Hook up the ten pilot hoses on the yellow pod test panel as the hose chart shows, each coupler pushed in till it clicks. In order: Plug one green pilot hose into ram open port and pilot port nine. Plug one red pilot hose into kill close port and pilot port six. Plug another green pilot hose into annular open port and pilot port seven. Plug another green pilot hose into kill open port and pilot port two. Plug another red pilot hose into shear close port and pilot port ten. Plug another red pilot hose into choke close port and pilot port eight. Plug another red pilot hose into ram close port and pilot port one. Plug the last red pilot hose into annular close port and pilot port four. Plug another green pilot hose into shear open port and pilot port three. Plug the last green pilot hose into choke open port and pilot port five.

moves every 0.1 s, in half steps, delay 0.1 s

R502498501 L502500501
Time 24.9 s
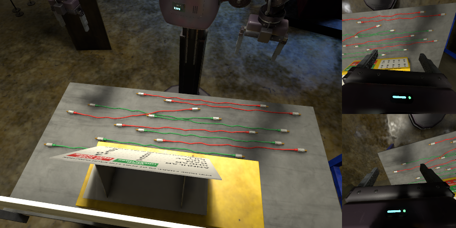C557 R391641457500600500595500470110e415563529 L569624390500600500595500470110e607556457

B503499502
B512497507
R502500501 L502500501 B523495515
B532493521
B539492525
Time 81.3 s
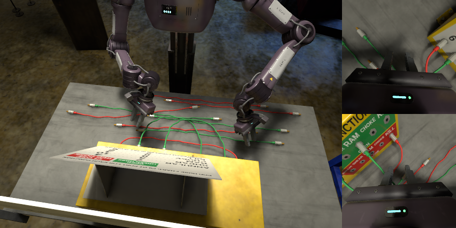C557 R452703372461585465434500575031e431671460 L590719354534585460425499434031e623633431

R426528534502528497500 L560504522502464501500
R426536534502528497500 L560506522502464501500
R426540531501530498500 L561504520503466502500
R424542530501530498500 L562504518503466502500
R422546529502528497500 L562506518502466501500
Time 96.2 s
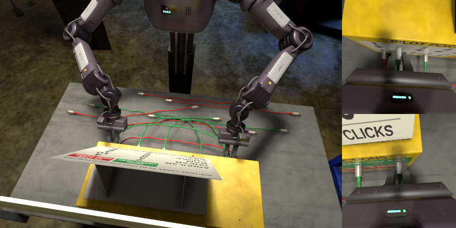C557 R435704344492583445401499513016e396642447 L555704327492583445401500514017e616632418

hold
hold
R499484509498500499500 L499484509497500501500
R500462519 L502462520
R502460537498508499500 L509458539500490500500
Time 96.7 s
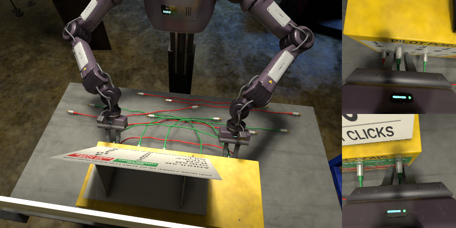C557 R435702345492583444401500513027e395642447 L555702329492583444401500514028e616631419

R504474553498522499504 L517472556500474500504
R506488561499530502500 L522488566500466500500
R507496564502530501500 L527498569503462499500
R508504562502530501500 L529512566503462499500
R507512556500532500500 L530528562503462499500
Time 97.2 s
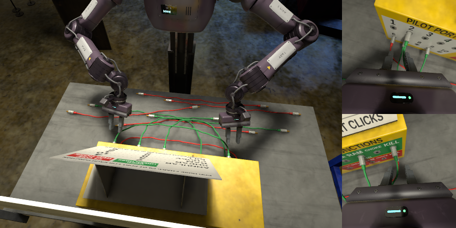C557 R437697360481582447406500534031e395644452 L560697345507583445401500487032e621629423

R505516551500532500500e543552511 L532540558503464499500
R505522548500530500500e563566524 L531546555502464501500
R506526546500530500500e573574535 L532550554503462502500
R504530545500532500500e570564542 L533546552504462500500
R503532544502532501500e552544541 L533540549504464500500
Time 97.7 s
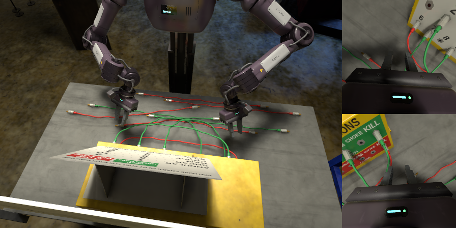C557 R439702373467582454420501560031e407659458 L569709359524585452412499453032e621633427

R504532543502532501500e531524534 L532532547503464502500
R503534540500530500500e513510520 L533528545503462502500
R501540539500530500500e506506509 L533526545503464502500
R501544536500530500500 L534524540503464502500e489516502
R503548533500530500500 L532522539503464502500e497486475
